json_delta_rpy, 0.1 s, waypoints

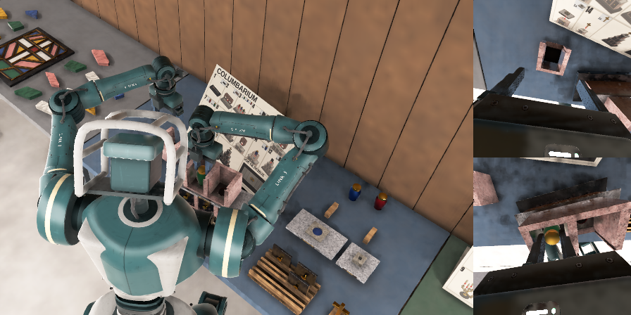R 338 -72 199, 0 1 -100, -34 -94 -1, 28. L 531 95 191, 1 0 -100, -51 -86 0, 104. Base. Camera -551 -299 1308, 65 9 -75, 19 -98 4

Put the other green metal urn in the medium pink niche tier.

{"right": {"position": {"x": 2.0, "y": 0.4, "z": 0.0}, "rotation": {"roll": -0.1, "pitch": 0.0, "yaw": -0.8}, "grip": 0.19}, "left": {"position": {"x": 0.4, "y": -0.5, "z": -0.1}, "rotation": {"roll": -0.1, "pitch": 0.3, "yaw": 0.1}, "grip": 0.95}, "base": {"forward": 0.3, "left": -0.3, "turn_left": 0.0}}
